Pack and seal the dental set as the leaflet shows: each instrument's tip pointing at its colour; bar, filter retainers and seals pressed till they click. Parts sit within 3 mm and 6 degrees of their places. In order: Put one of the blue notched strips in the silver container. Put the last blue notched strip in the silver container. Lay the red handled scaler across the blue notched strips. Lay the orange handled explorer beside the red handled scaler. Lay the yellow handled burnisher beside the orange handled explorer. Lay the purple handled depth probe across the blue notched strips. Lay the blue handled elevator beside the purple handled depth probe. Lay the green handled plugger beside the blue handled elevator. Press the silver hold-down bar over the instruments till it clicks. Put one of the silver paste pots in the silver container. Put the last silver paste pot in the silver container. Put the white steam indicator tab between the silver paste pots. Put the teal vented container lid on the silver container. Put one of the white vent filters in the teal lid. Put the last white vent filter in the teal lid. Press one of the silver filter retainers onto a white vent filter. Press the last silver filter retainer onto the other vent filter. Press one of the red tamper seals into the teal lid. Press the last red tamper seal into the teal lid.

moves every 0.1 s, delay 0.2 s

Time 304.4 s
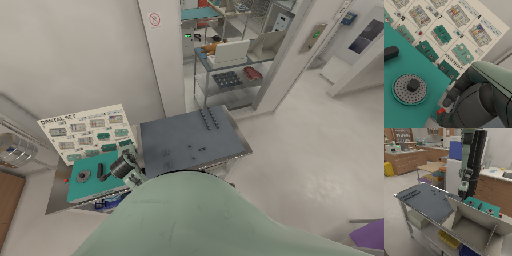C555 R420683327498600504458495591004t520540648i522572650m508554575r486552567e499663250

R518462499t499489500i498511500m500499506r500499506
R525463499t499488500i498512500m500499509r500499507
R525468498t500488500i499512500m499500506r500499506
R521476498t500488500i499512500m499500506r500498505
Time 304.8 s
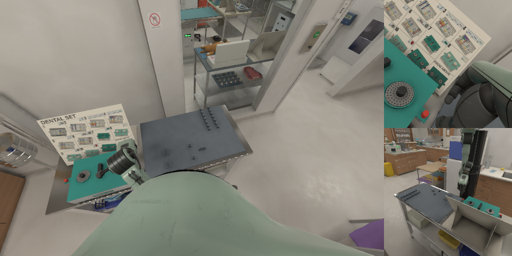C555 R426667326497600504458495591017t520530648i520582650m508553582r487550573e496663252

R513487499r500499503
Rm500500502r500499502
hold
hold
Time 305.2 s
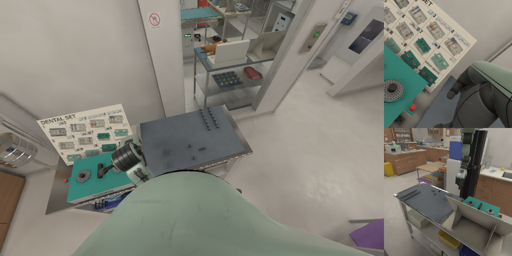C555 R433659326497600504458495591036t519518648i519594650m508552588r487549579e495663254

hold
hold
hold
hold
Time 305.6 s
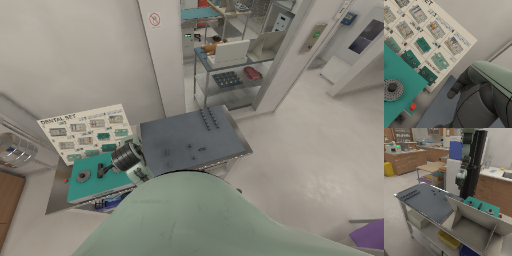C555 R433659326498600504458496591038t519517648i519595650m508552589r487548580e495663254

hold
hold
hold
hold
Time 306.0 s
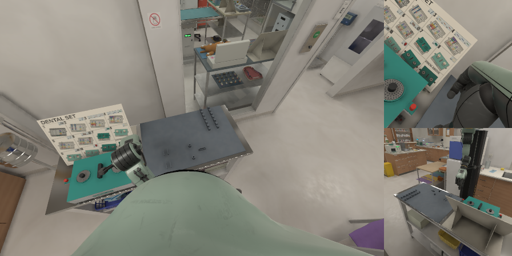C555 R433659326498600504458496591038t519517648i519595650m508552589r487548580e495663254

done
